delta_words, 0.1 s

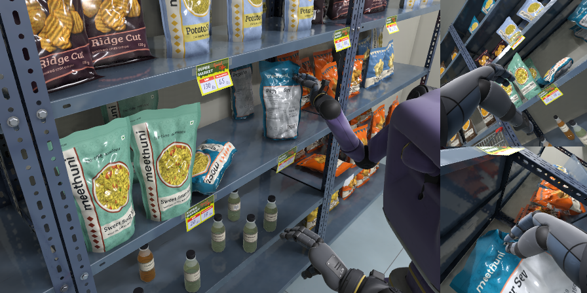R 290 389 1303, -81 -25 54, 55 0 83, 0, tips 16 32 106, 26 44 108, 7 44 108. L 166 573 577, -63 53 57, 41 85 -33, 83, tips 17 11 104, 26 -92 107, 7 -92 107. Camera 1547, 0 46 89, 100 1 0

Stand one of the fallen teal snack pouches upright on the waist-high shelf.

R right 0t505530486i500480488m500487494 L right 0
